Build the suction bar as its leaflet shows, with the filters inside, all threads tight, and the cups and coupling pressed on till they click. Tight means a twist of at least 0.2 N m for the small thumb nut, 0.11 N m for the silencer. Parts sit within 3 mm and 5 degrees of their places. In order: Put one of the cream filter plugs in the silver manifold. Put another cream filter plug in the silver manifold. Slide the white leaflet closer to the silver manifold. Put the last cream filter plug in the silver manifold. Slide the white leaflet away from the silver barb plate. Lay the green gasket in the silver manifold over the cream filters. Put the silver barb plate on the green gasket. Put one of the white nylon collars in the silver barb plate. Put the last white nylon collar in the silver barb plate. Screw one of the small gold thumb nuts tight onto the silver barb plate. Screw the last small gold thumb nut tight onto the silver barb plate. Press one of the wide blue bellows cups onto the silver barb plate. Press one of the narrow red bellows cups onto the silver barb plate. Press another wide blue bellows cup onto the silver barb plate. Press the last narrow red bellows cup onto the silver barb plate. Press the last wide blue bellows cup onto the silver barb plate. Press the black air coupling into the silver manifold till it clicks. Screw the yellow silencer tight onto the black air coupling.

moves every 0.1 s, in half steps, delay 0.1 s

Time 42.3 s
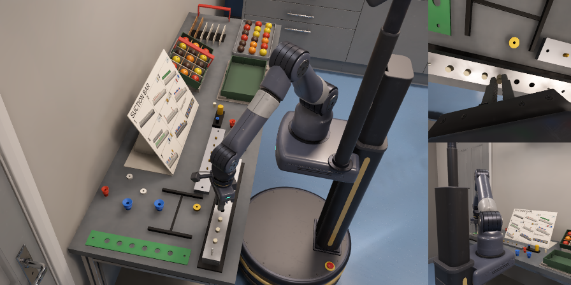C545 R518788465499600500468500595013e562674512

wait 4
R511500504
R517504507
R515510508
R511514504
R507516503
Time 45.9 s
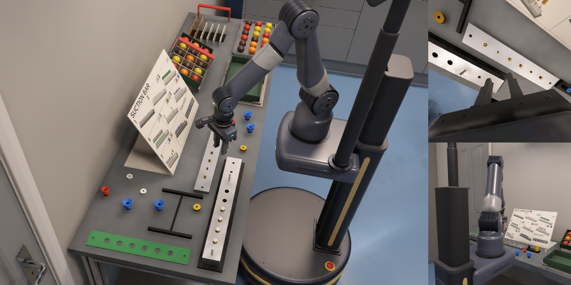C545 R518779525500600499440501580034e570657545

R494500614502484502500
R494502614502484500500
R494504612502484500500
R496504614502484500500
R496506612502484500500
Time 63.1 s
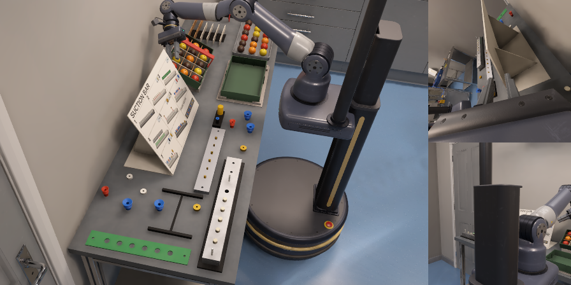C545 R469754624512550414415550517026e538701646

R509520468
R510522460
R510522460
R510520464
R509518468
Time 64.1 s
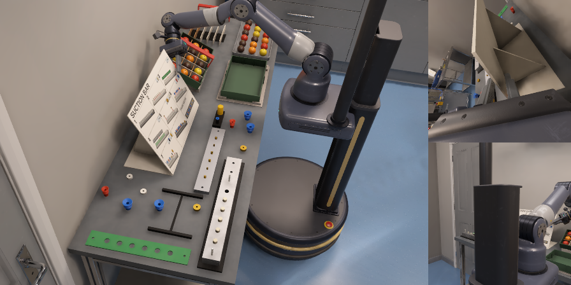C545 R471761611512550414415550517026e538697640

hold
hold
hold
hold
hold
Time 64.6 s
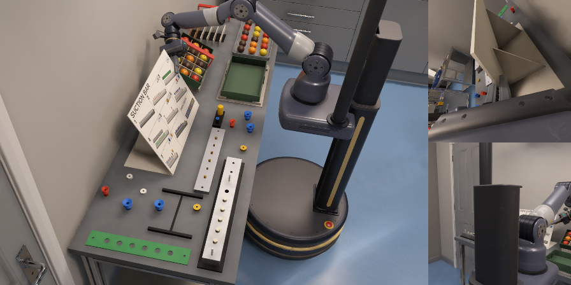C545 R471761611513550414415550517003e538697640

hold
R514498498
R526496496
R532496495
R531498493
R531498493
R531498493
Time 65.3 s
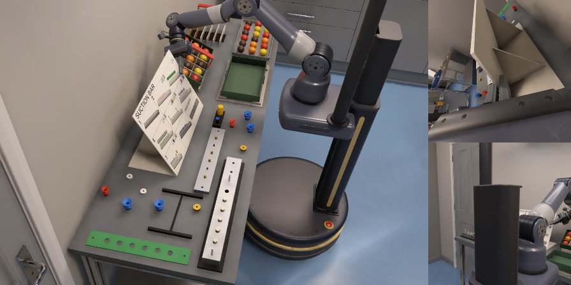C545 R477761610512550414415550518003e541691639

R531498491
R529496489
R524498488
R520498489
R513498492
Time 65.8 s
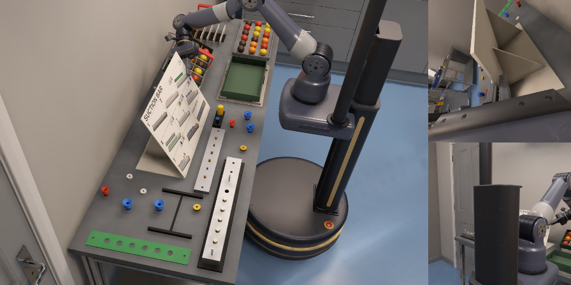C545 R484761607512550414415550518003e545685637

hold
hold
hold
R510498488
R518498475
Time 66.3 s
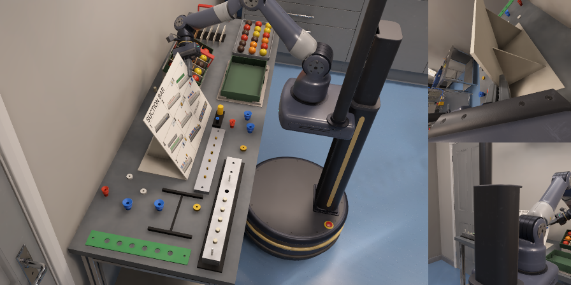C545 R486761606512550414415550517003e546684637

R517498467
R509498466
R502498465
R500498465
R499500470
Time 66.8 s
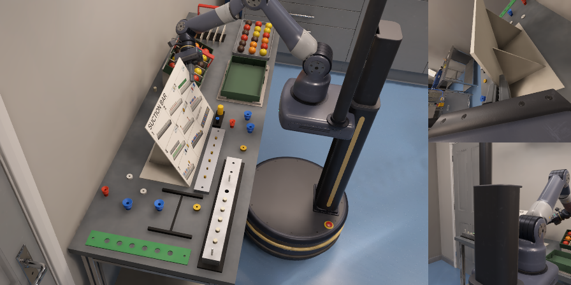C545 R488761597512550414415550517003e547681633

R498500474
R499498484
hold
hold
hold
R502498502500500502523
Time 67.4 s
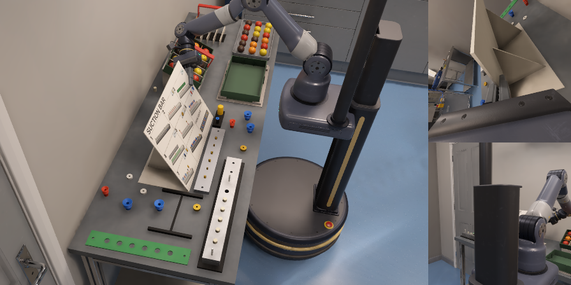C545 R487761592513550414415550517003e547681630

hold
R504498501500500500500
hold
hold
hold
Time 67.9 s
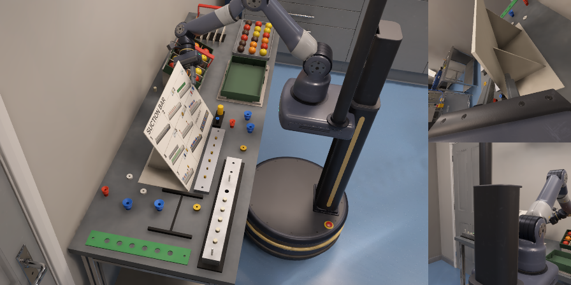C545 R487761592513550414415550517026e547681630

R499494508
R498486523
R499482533
R498478535
R497478533
R497480533
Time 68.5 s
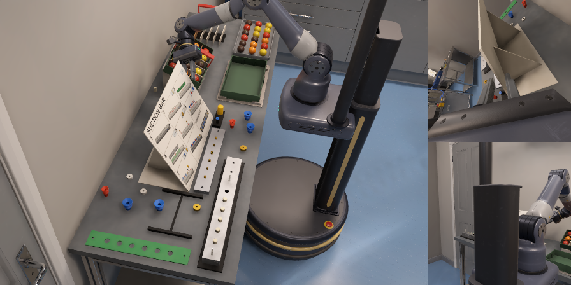C545 R486758598512550414415550517026e547681633

R495482533505498503500
R487488534514498512500
R477498536523498519500
R471514533529496520500
R466526530533494519500
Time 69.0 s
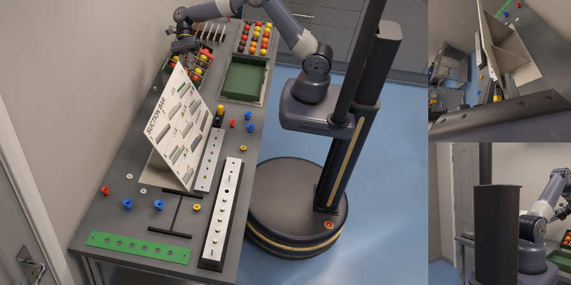C545 R483755608509559420411542521026e549680635

R466530528534492521500
R466532528534492521500
R466532526533492519500
R466532526535492519500
R468534527535492519500
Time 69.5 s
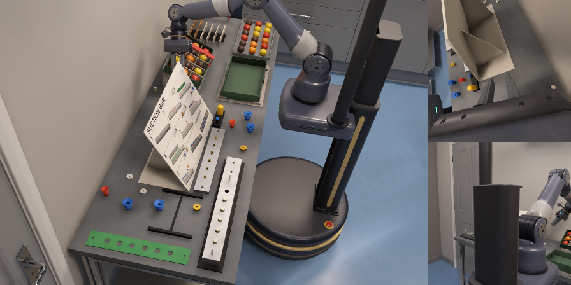C545 R473763615501582442404518523026e547681632

R470534525535490517500
R468534525535490515500
R467534524537490514500
R470534525537490514500
R470534525536488512500
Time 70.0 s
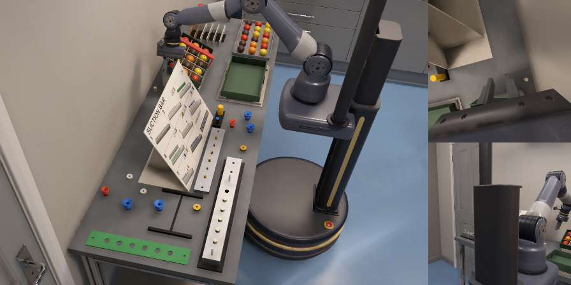C545 R463773622492596472401497516026e545683627

R472534525536488510500
R471534523538488510500
R472532525538490510500
R472534525538490508500
R474534525537488506500
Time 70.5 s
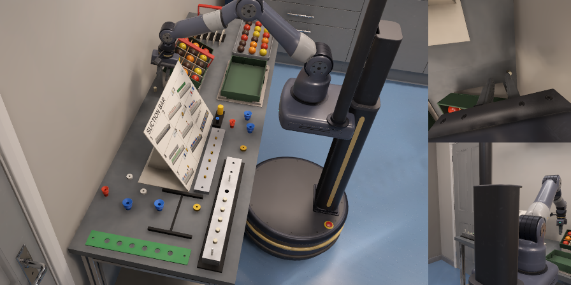C545 R455783629484599505401484501026e540688622

R477532520535490506500
R482526517529492505500
R488518514521494503500
R493510509512496502500
R501504504506500501500
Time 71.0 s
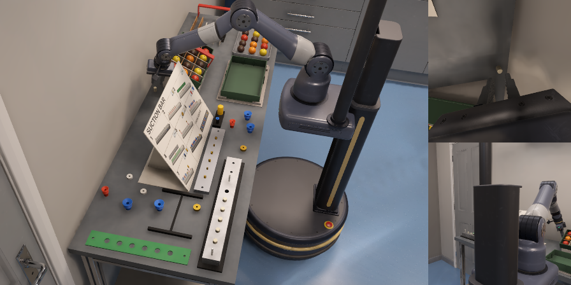C545 R448791634478593531403481487026e535695617

R504500501502500500500
hold
hold
hold
R497514505504500499500
R493528509508498501500
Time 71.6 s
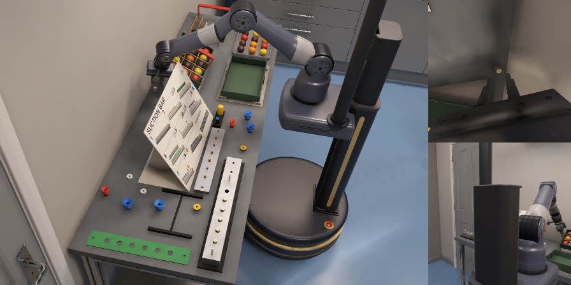C545 R448792635478592533403481486026e535696616

R494532511508498501500
R496526511506498501500
R497520509
R499516506
R499510504
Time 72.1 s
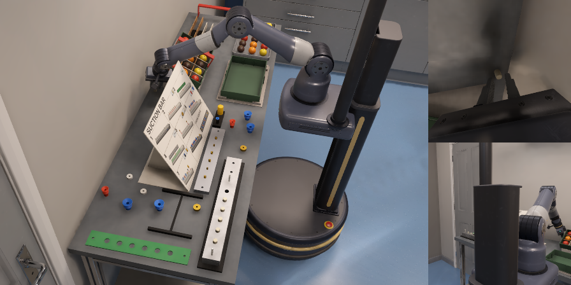C545 R446800637477590538403482483026e532702616

R500506502
hold
hold
hold
R502498502500500500481
hold
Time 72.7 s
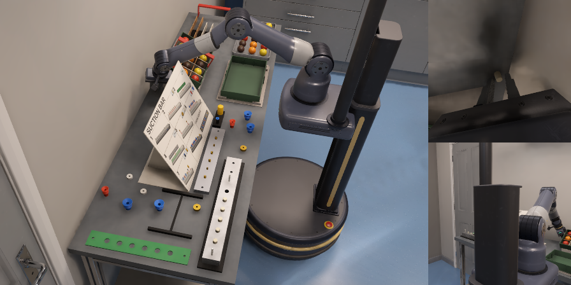C545 R446801637477590538403482484026e531703616

hold
hold
R502500500
R504490497
R505480495
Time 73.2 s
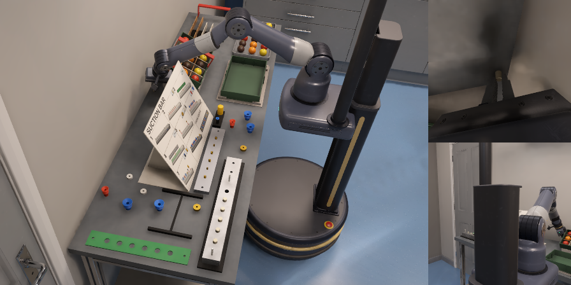C545 R446801637477590538403482484013e531703616

R507474493
R505476495
R505480495
R504484497
R504488499
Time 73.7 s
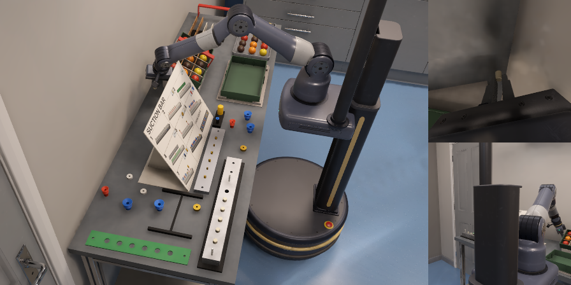C545 R447796636477590538403482483013e533699615

hold
hold
hold
R504474499
R508450499
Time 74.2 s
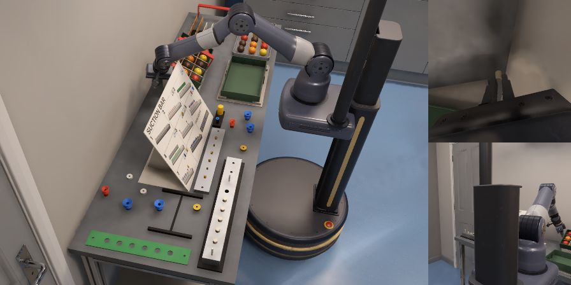C545 R447794635477590538403482484013e534698615

R510442498
R510442498
R510442498
R510442498
R510444498
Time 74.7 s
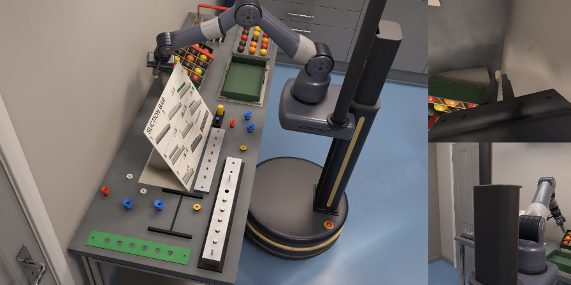C545 R449778635477590538403482483013e539690615

R508442499
R508440499
R510442498
R510440498
R510442500
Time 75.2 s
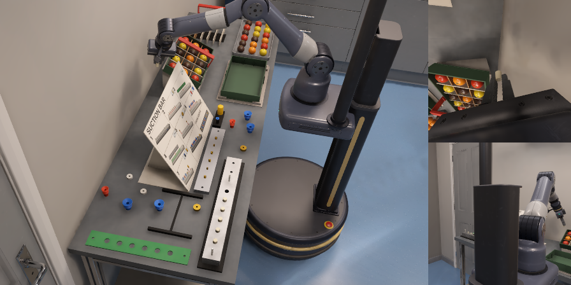C545 R451763634477590538403482483013e544682614

R510442498
R512438496
R520426485502498498500
R528414471502496498500
R536420450502494498500
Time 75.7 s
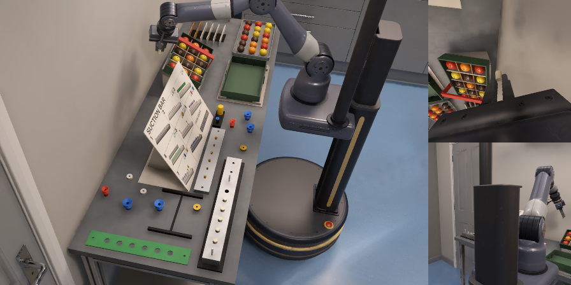C545 R455745631477590538403483482013e550676614

R544434432503494495500
R549452417503494495500
R552468410501494496500
R552480409501494496500
R552488407501494496500
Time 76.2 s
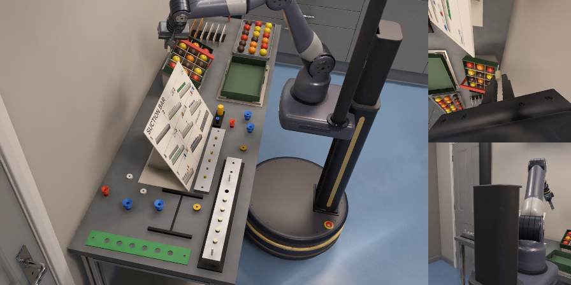C545 R467731610477589539404486476013e561667606

R552496407501494496500
R551500405501494496500
R549506405501494496500
R549512403501494496500
R549514405501494496500
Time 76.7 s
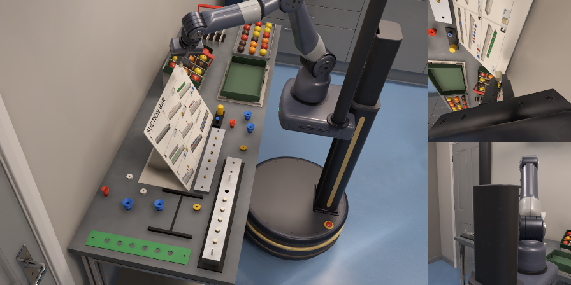C545 R480731584478589540405490470013e569664596

R549518405500492498500
R548520407500492498500
R548522407501494496500
R548526407501494496500
R546528407501494496500
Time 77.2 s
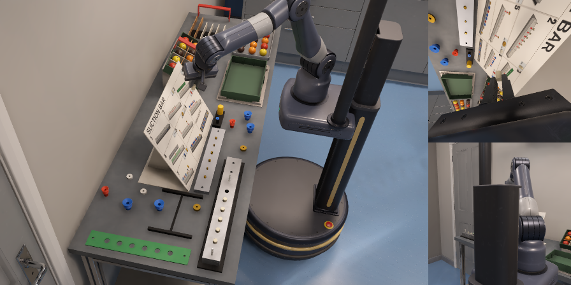C545 R493737557478589540407494464013e572665585

R546530407501494496500
R546532409501494496500
R546534409499494496500
R544536412499494496500
R544538410502492498500
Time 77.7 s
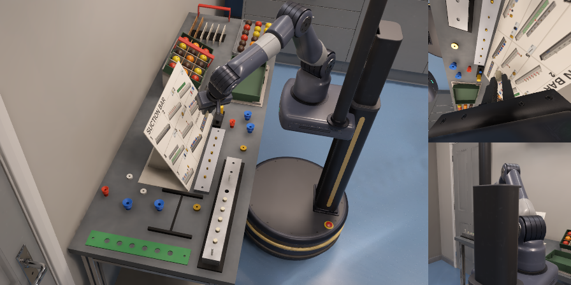C545 R506746532479589540409498459013e573672571

R544540412502492498500
R543544414501494496500
R541546416501494496500
R541552414501494496500
R541554416499494496500
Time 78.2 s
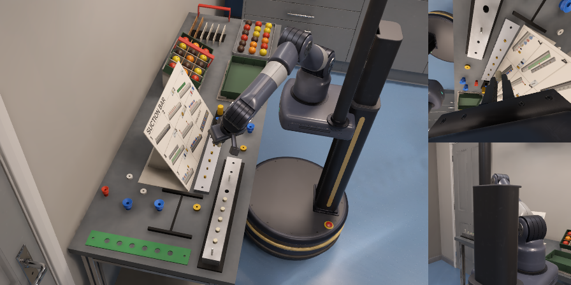C545 R517758507480589541412502453013e574685555

R540560421500494498500
R537564425502494498500
R532574434501492496500
R528580445501492496500
R515570469
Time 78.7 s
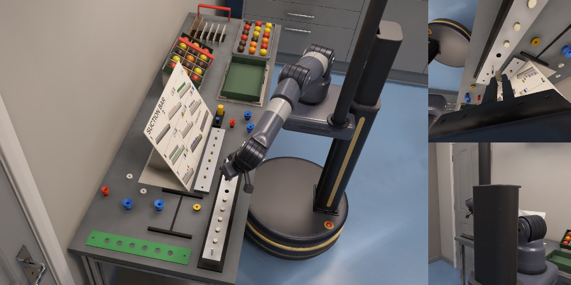C545 R527776486480589541415506447013e575709539

R506556489500498498500
R500530502
R501512504500498500500
hold
R500500502
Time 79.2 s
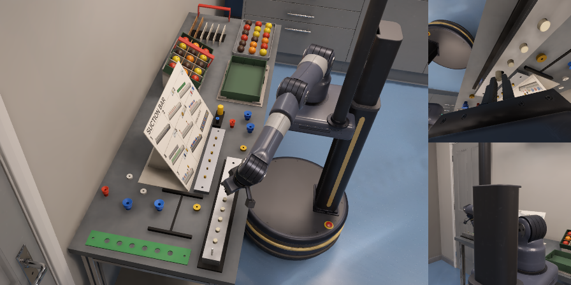C545 R528787483480589541416507446013e575721535

hold
hold
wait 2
R501498506
hold
hold
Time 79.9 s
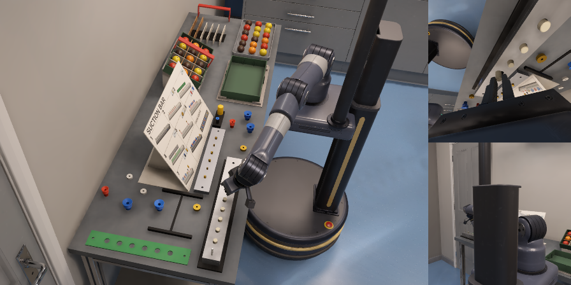C545 R528787484480589541416507446013e575721535

hold
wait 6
R496498511
R489500518
R485502521
R487506518
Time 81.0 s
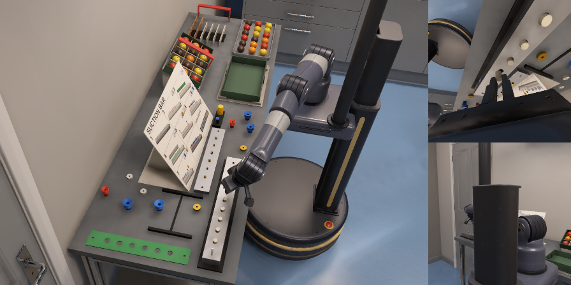C545 R527787485480589541416506446013e575718536

R492510513
R495516509
R499516504
R501516504
R502516502
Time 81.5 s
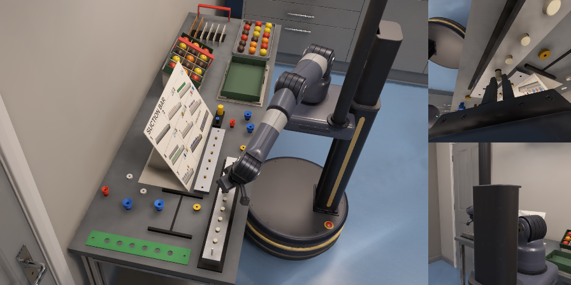C545 R524790488480589541416507446013e573717537

R500514502
hold
R500500502
hold
hold
R500500502500500500514
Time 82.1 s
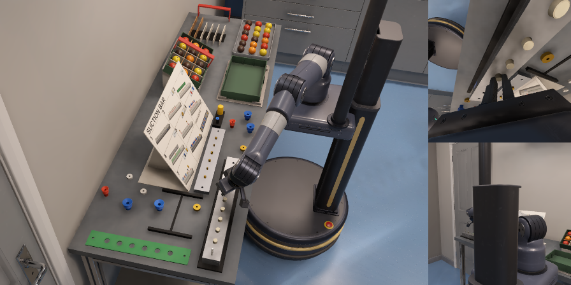C545 R524793488480589541416507446013e573719537

R500500502500500500513
hold
hold
R502490502
R506474497498500500500
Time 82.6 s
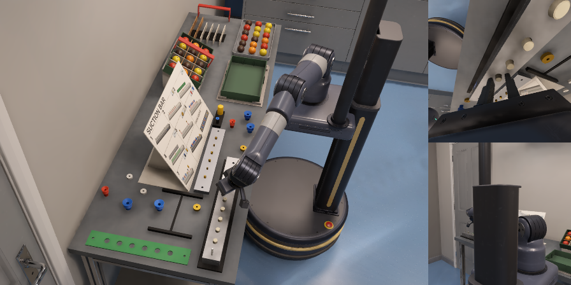C545 R524793488480589541416507446026e573719537

R503458506492504501500
R495446529482508501500
R485442555474512500500
R480444576470516501500
R478450587469518499500
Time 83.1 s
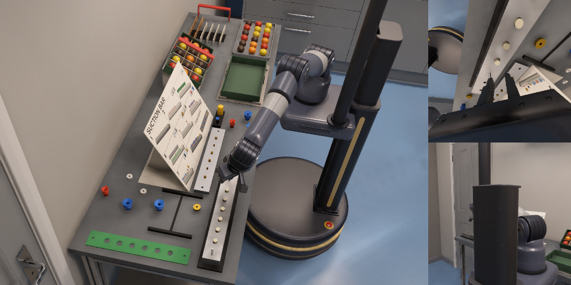C545 R523782494482593531413500450026e573699545

R476452591469520497500
R474454591469520497500
R474456591469518497500
R473458594469518495500
R473460596468520493500
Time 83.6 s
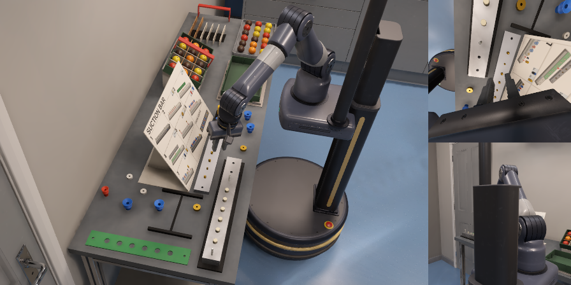C545 R516770517487599505406489468026e574672570

R473462594470518493500
R473462596470518491500
R473462596470518489500
R473464596470518489500
R473466596472518488500
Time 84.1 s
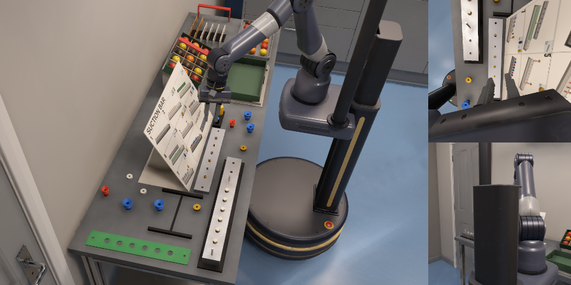C545 R508760543493597477401490489026e576660593

R473466596471518486500
R473466596471518484500
R471468598473518484500
R471470598473516482500
R471472596473514482500
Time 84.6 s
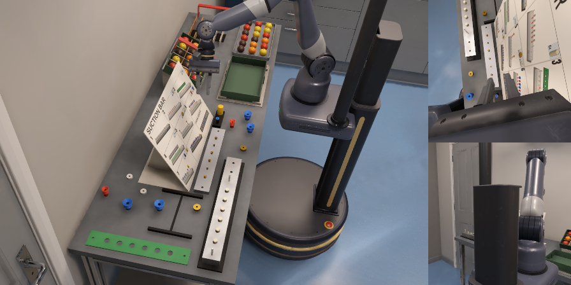C545 R500750569499588452400503507026e574658609

R471472596473514482500
R471476598472514480500
R469480598472514478500
R467486598474512478500
R469504584474512478500
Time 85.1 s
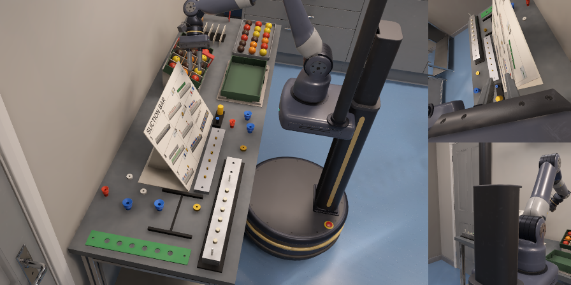C545 R491743596506572430405525517026e563665625

R471534559474512476500
R478550524476508478500
R492546489483506482500
R504532473488504490500
R505516479493502495500
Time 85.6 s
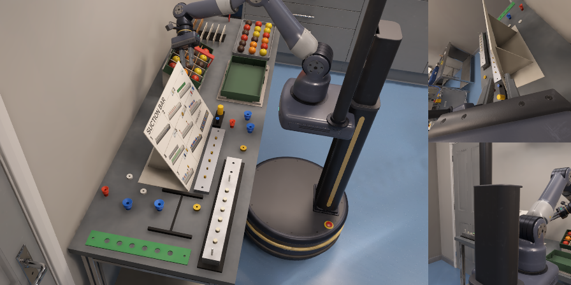C545 R484751608512553416414548517026e549680636

R503508491
hold
hold
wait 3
R504498497
hold
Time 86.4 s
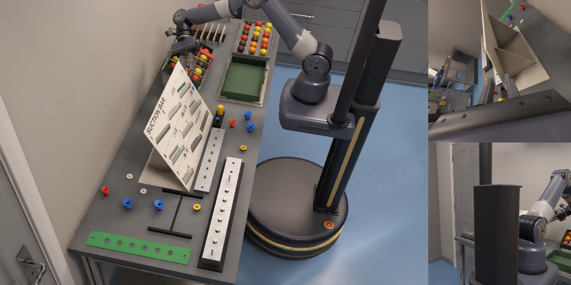C545 R485754605513550414415550517026e548682636

hold
hold
R508508485
R511518466
R512522460
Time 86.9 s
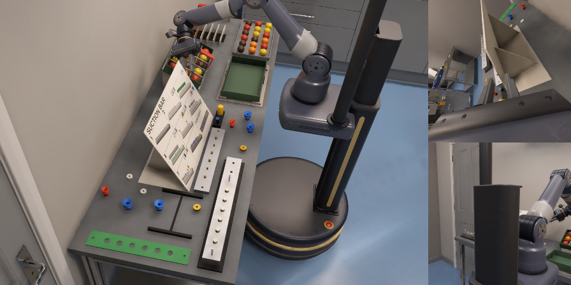C545 R486755602513550414415550517026e548681635

R510522462
R510520464
R511516466
R507508481
R503502495
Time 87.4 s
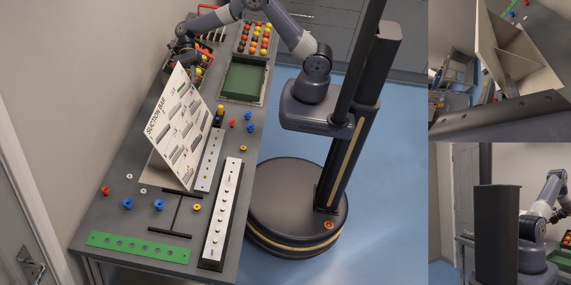C545 R488761592513550414415550517026e547681630

hold
hold
R502498500500500500474
hold
hold
hold
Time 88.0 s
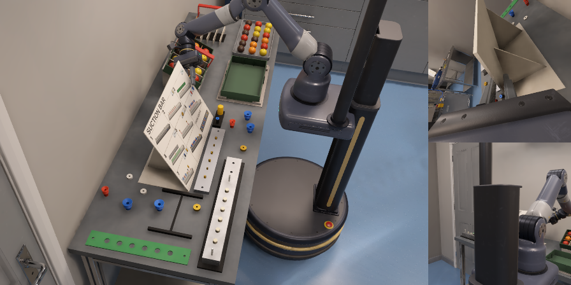C545 R488761592513550414415550517014e547681630

hold
hold
R505498503
R507498515
R507498529
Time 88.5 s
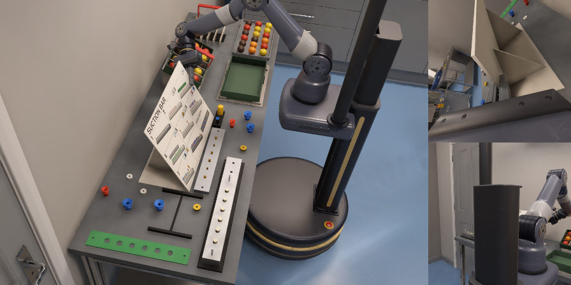C545 R488761592513550414415550517003e547681630

R506498538
R504496538
R500496536
R496498535
R489498532
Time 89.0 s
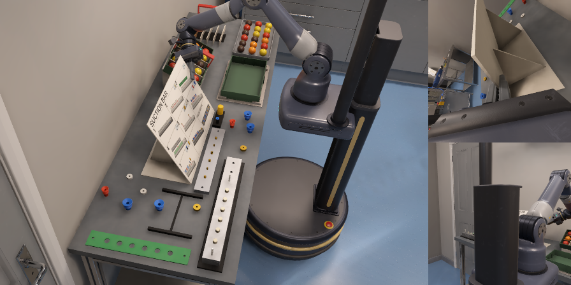C545 R488761602513550415415550517003e547682634

R482496529
R477498522
R473498519
R468498515
R467498511
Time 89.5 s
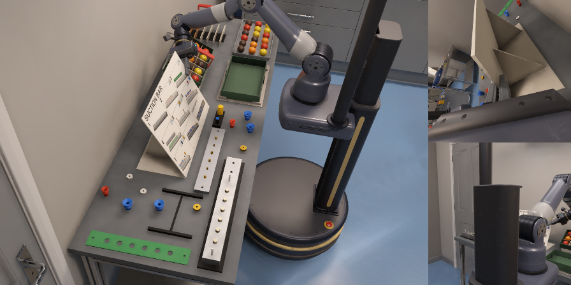C545 R482761609513550415415550516003e544687638

R469498509
R469498507
R471500507
R475500506
hold
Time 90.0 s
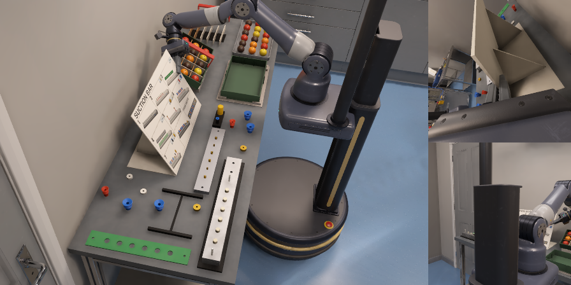C545 R473761611513550415415550516003e539695639

R498500500
hold
hold
R500500500500502502523
hold
R502498500
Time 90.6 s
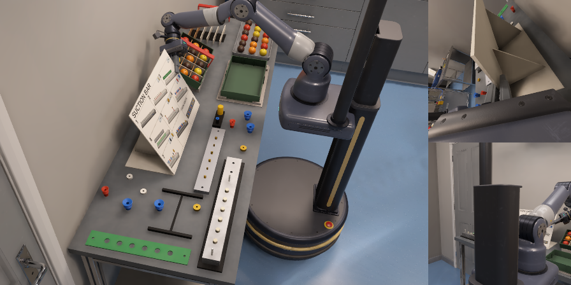C545 R472761611513550415415550517010e538697640

hold
hold
hold
R501494508
R500486522
R497480533
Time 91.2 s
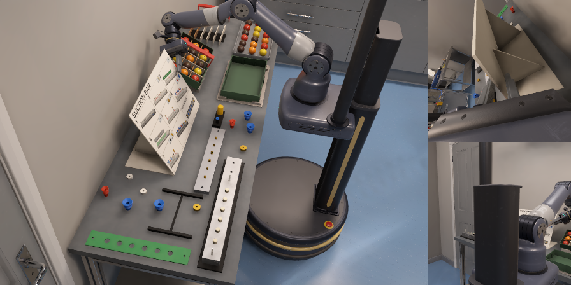C545 R472761612512550415415550517026e539697640

R496478535
R497478533
R498478535
R505470530506502499500
R519456519516504497500
